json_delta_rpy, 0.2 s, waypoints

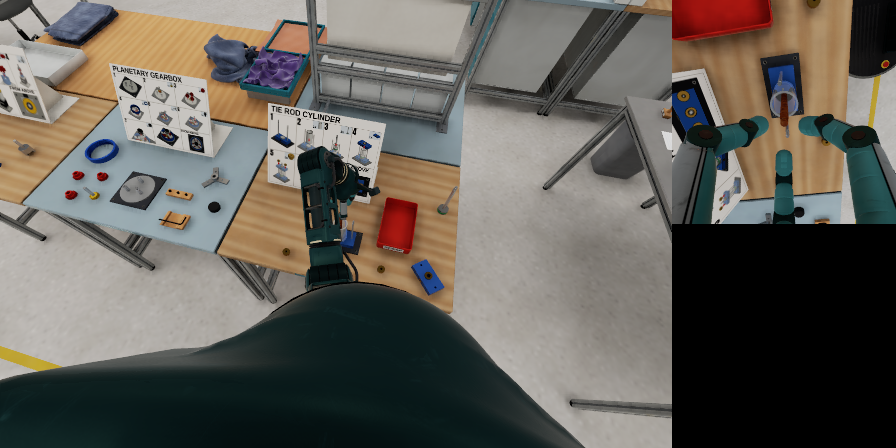R 547 99 1019, 0 -1 -100, -76 65 0, 36, tips 0 -27 153, 22 13 152, -23 13 152. Base. Camera 95 15 1720, 48 11 -87, 21 -98 0

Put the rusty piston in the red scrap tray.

{"arm": {"position": {"x": -0.9, "y": -0.1, "z": -11.1}, "rotation": {"roll": 0.3, "pitch": -0.1, "yaw": 0.0}, "index": {"index_x": 0.8, "index_y": -0.3, "index_z": 0.6}, "middle": {"middle_x": 0.0, "middle_y": 0.2, "middle_z": -0.1}}}
